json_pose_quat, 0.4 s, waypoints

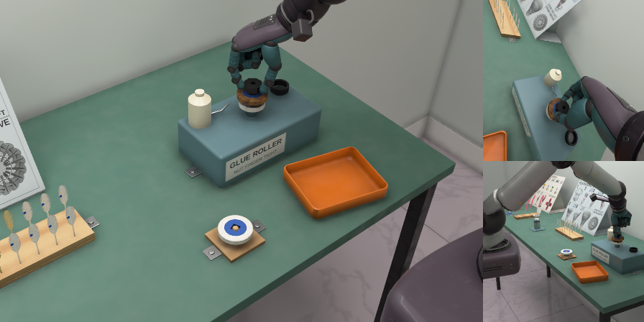R 609 65 142, -1 0 -100, 70 72 -1, 14, tips 16 26 124, 15 67 125, 7 45 63, -10 42 56, -22 42 51. Camera -166 581 791, 63 -41 -66, -51 -86 4
{"arm": {"position": [0.609, 0.065, 0.142], "rotation": [0.003, -0.377, -0.926, 0.002], "gripper": 0.014, "thumb": [0.016, 0.026, 0.124], "index": [0.015, 0.067, 0.125], "middle": [0.007, 0.045, 0.063], "ring": [-0.010, 0.042, 0.056], "little": [-0.022, 0.042, 0.051]}}

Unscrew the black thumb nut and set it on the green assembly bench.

{"arm": {"position": [0.609, 0.064, 0.142], "rotation": [0.000, -0.283, -0.959, 0.001], "gripper": 0.000, "thumb": [0.012, 0.052, 0.115], "index": [0.020, 0.039, 0.114], "ring": [-0.011, 0.043, 0.056], "little": [-0.021, 0.041, 0.052]}}
